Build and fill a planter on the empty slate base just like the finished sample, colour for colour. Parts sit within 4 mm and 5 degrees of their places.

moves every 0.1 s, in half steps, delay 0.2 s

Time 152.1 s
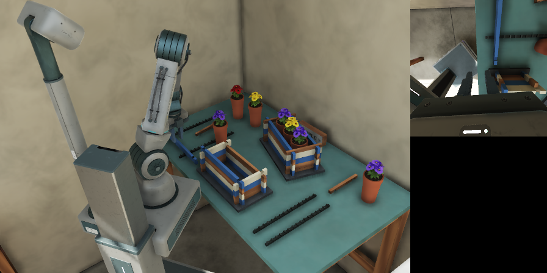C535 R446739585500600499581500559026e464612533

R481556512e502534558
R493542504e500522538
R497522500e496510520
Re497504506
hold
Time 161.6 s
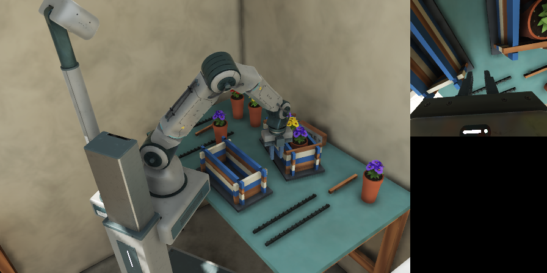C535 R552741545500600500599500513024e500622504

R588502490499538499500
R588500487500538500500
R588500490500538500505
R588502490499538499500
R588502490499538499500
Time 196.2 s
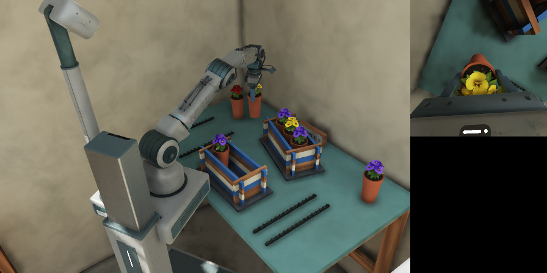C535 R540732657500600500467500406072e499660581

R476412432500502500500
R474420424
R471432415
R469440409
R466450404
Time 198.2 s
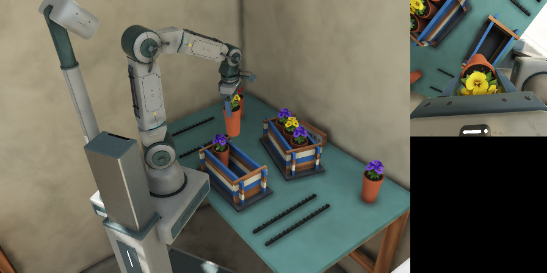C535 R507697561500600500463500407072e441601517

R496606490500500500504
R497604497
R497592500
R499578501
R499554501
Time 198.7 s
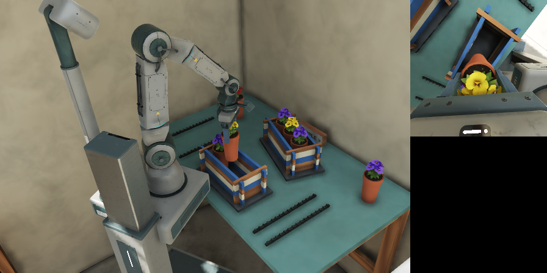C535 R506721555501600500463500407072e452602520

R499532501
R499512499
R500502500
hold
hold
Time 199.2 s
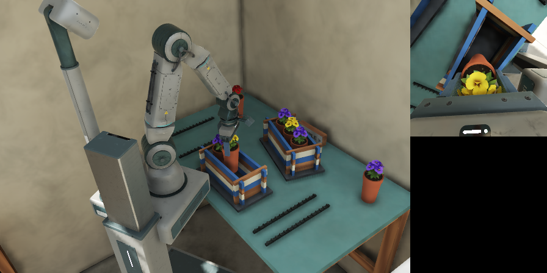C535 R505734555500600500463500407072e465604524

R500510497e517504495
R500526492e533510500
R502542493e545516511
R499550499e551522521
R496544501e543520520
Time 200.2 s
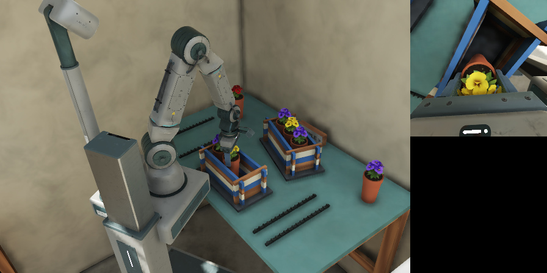C535 R506747554500600500463500407072e478610528

hold
hold
R500498500
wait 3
R500500500500500500514
R500500500500500500504
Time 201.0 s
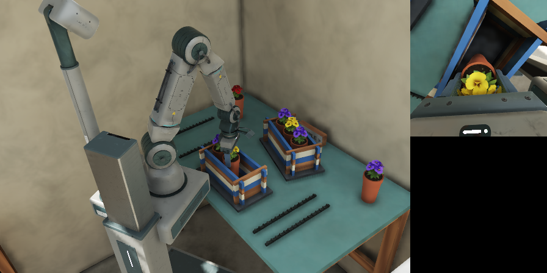C535 R506748555500600500463500407072e479610528

hold
hold
hold
hold
R500480500
R500456500
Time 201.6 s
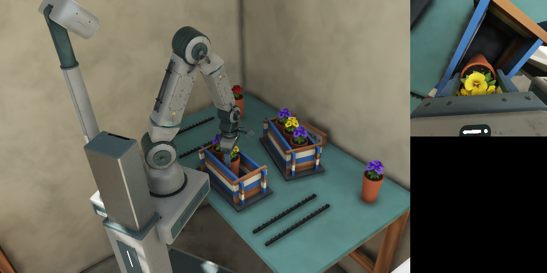C535 R506748555500600500463500407076e479610528

R500432500
R503420500
R513410505501494501500
R528412513501490501500
R555438525500486500500
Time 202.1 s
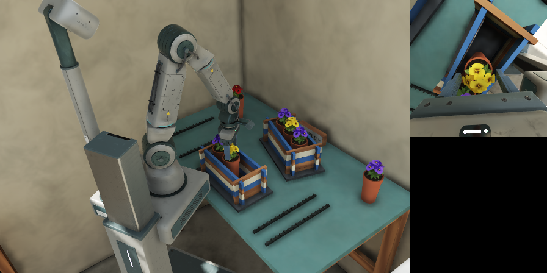C535 R506733555501600500463500407076e462604521

R580468538499484501505
R596492545499482501500
R598500546500482500503
R596502545500482500500
R597500547500482500504e586536514
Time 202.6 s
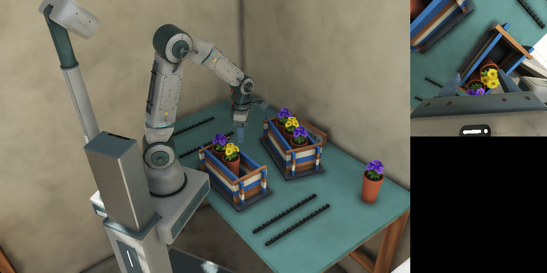C535 R521721562500600500475500403081e468605522

R598502546501482499500
R597502544501482499504
R596502545501482499500
R597500547500482500504
R596500545499482499500
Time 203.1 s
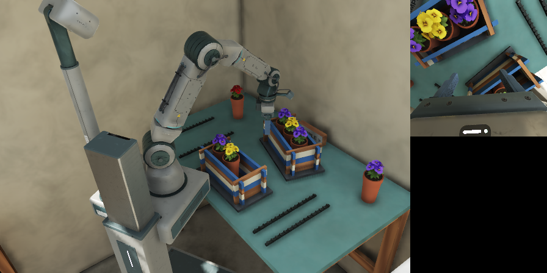C535 R547721574499600500491500400090e490615527

R596502545500482497500
R596502545501482499500
R596502543501484499500
R587502539501484499500
R575500537500486497500
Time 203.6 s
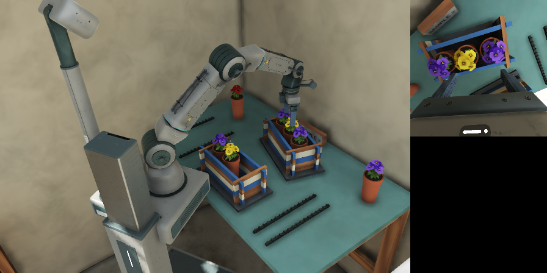C535 R572721586499600500508500400094e508631535

R557498529500490497500
R540500520500494500500
R521500508500496500500
hold
R500498500
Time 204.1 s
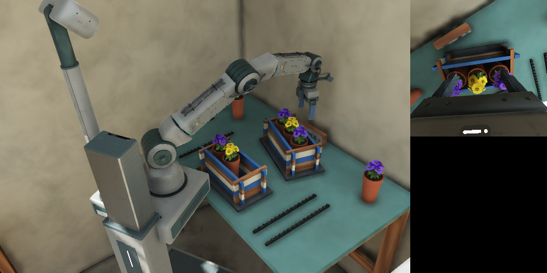C535 R589721594499600500518500402094e519649544

hold
B500500499
B502500492
B506500480
R501500499 B510500464
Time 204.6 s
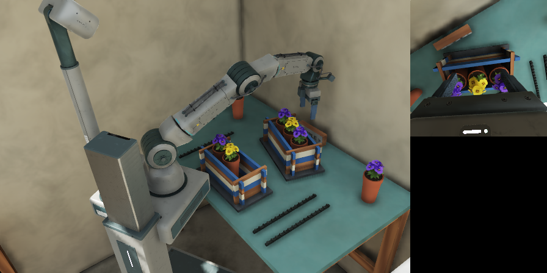C535 R590721595500600500519500402094e519650545

R503502497 B514499452
B517499442
R503500497 B520499436
B521499433
R500500500 B521499430
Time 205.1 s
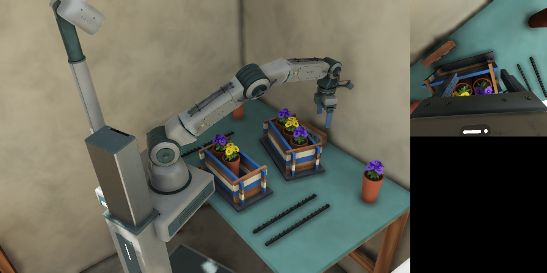C535 R605721575500600500504500400094e528650536

B520499430
B519499433
B517499441
B514499451
B510500464
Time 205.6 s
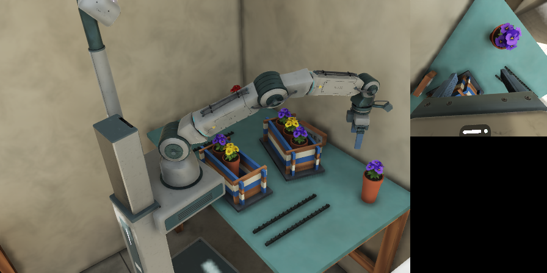C535 R625721537500600500478500402094e540650520

R499498501 B505500477
R498498504
hold
R500500503
hold
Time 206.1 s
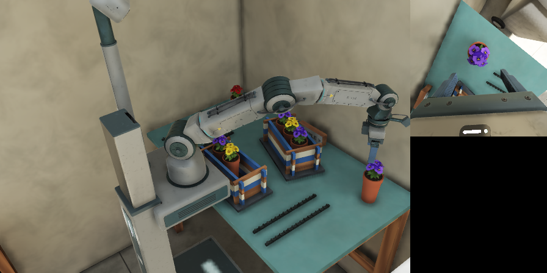C535 R631721520500600500468500405094e544650512

hold
hold
hold
hold
hold
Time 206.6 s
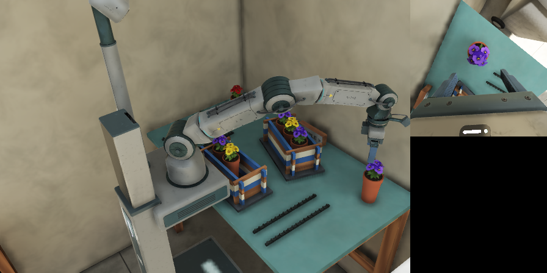C535 R631721520500600500468500405094e544650512

hold
R514510495
R527524489
R529550487
R523568490
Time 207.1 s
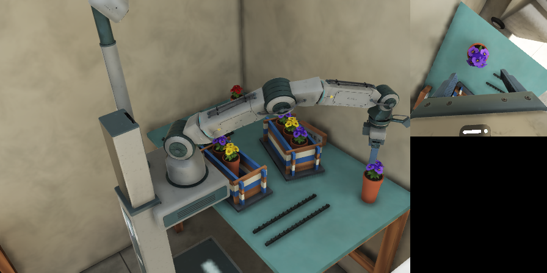C535 R632723519500600500467500405094e545652512

R514582495
R507588499
R500578500
R500558500
R500538500
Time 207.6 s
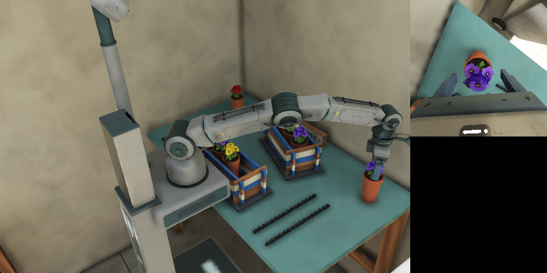C535 R637742517499600500467500405094e551665512

R500528500
R499518499
R500510500
hold
hold
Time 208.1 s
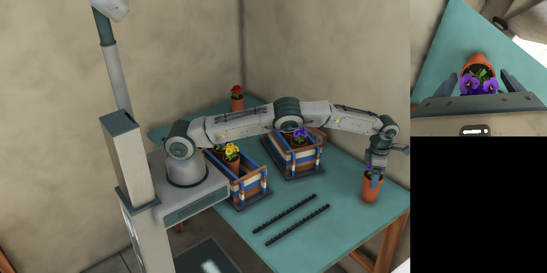C535 R637751517500600500467500405094e552669512

R500498500500500500472
hold
R500500500
hold
hold
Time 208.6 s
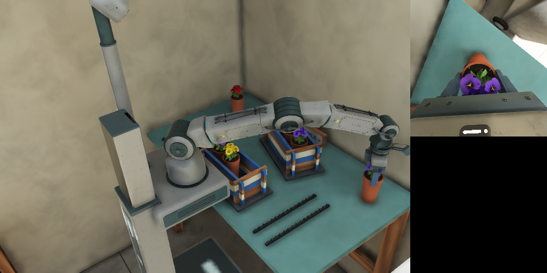C535 R637751517500600500467500405072e552670512

R499500499500500500493
hold
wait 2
R500478500500502500500
R499454499500506500500
R494422500499510499500
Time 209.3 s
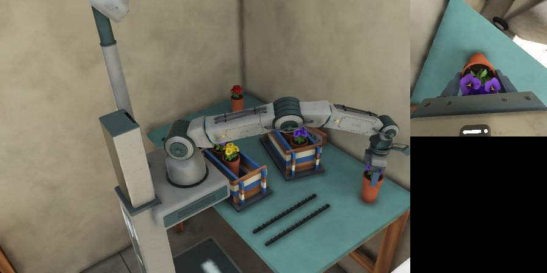C535 R637750517500600500467500405072e552669512

R485406498500514500500
R473396497500516500500
R458398492500518500500e458416484
R445402490500518500500e446406482
R431410487500518500500
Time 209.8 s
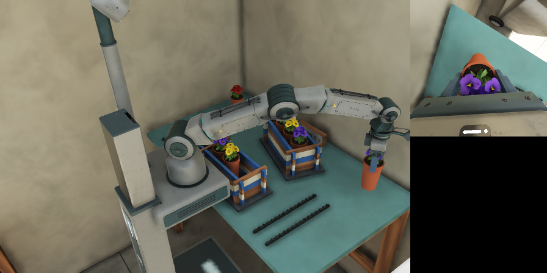C535 R633730516500600500457500410072e548657512

R420422486500518500500
R410432487500518500500
R403442486500518500500
R399452484501518501500
R396462481501518501500
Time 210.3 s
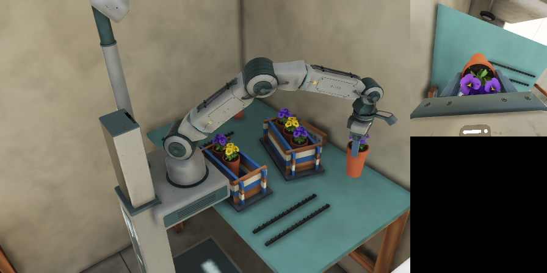C535 R613709513501600500443500418072e530632508

R393468481500518500500
R390474481499518501500
R389478482500518503500
R390484484501518501500
R392488482500518500500
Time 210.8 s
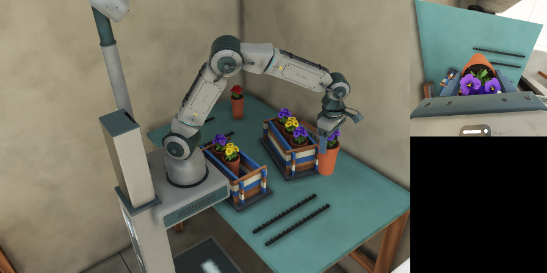C535 R585701508500600500430500429072e506613510

R389490482499518501500
R392492482499518501500
R402496484501516501500
R413496485501514501500
R435496489500512500500
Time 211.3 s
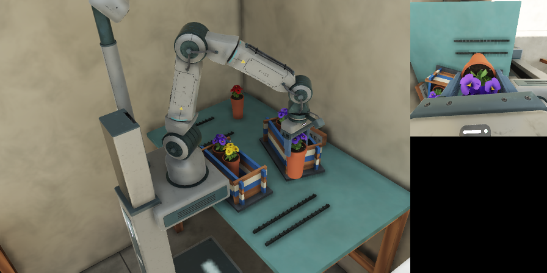C535 R557700504501600500419500441072e481603517

R455496492499508501500
R478498496
hold
hold
hold
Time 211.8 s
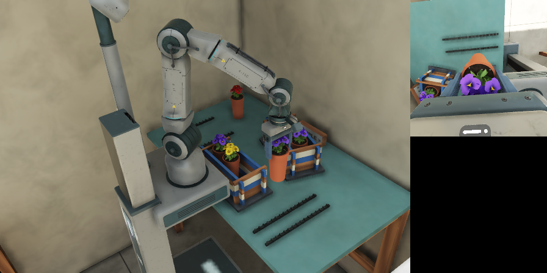C535 R544699501500600500415500447072e469601522

hold
B498500507
B494500518
R499498501 B490500534
B486499546
B482499558
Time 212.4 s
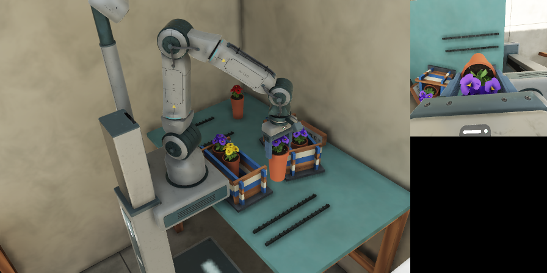C535 R544700503499600500416499445072e468601522

R499496501 B479499565
B477499571
B476498576
B476498579
B476498578
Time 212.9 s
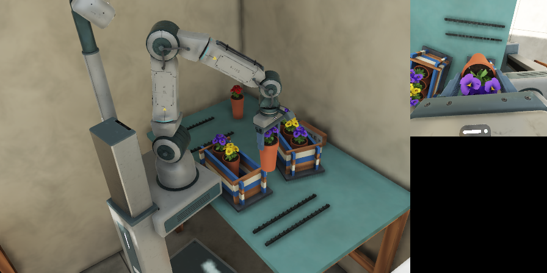C535 R536700519500600500432500427072e457601520

B477498574
B478498569
B481499561
B484499550
B487499539
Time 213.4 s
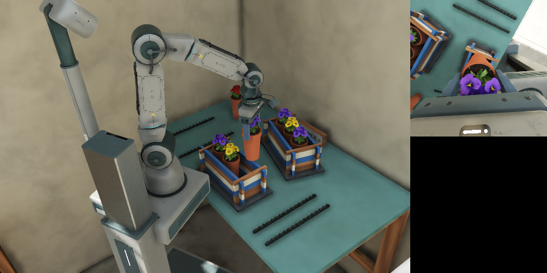C535 R523700534500600500452500412072e448601515

B491499527
B496500513
R503498500
R503498500
hold
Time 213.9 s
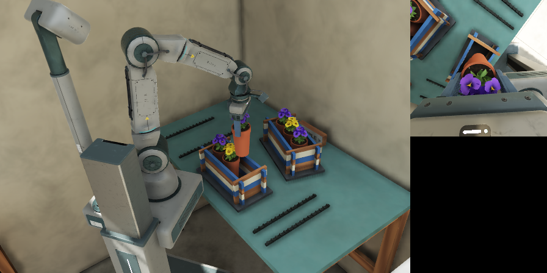C535 R516699539500600500464500407072e443601512

hold
hold
R500518497
R499540496
R499562496
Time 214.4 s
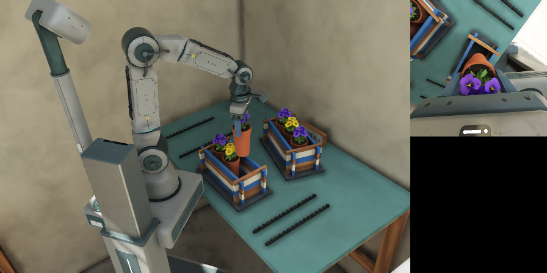C535 R516700540500600500464500407072e443601512

R499576499500502500500
R499588499
R499592499
R499584499
R497570500
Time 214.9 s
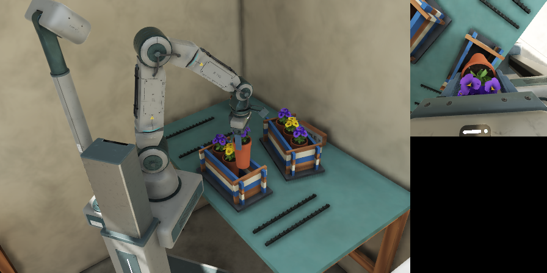C535 R516717539500600500463500407072e454602513

R497548500
R497530500
R500512500
hold
hold
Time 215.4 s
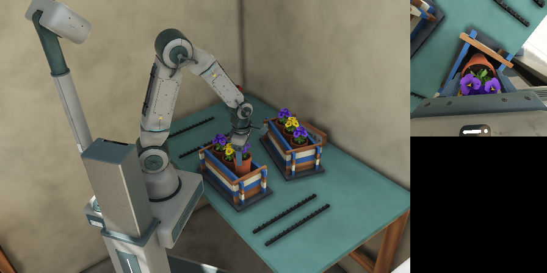C535 R516734539500600500463500407072e467606516

R499496499
hold
hold
R501512499
R502526496
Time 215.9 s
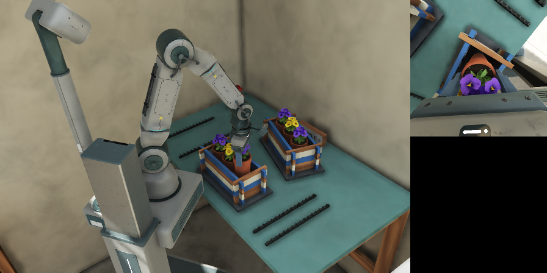C535 R516735539500600500463500407072e468606516

R500540497
R499546499
R499540501
R499528501
R499516501
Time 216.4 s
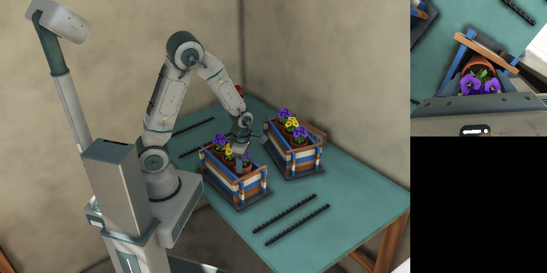C535 R516744538500600500463500407072e475609518

R499510499
R500504500
R500500500
hold
hold
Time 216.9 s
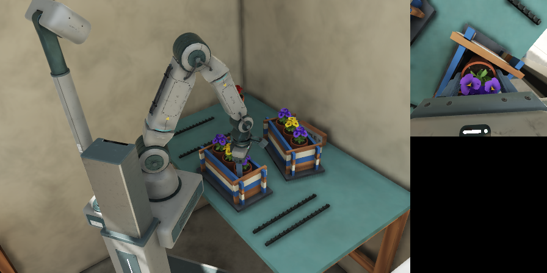C535 R516748538500600500463500407072e479612520

R500502500500500500514
R500502500500500500504
hold
hold
hold
hold
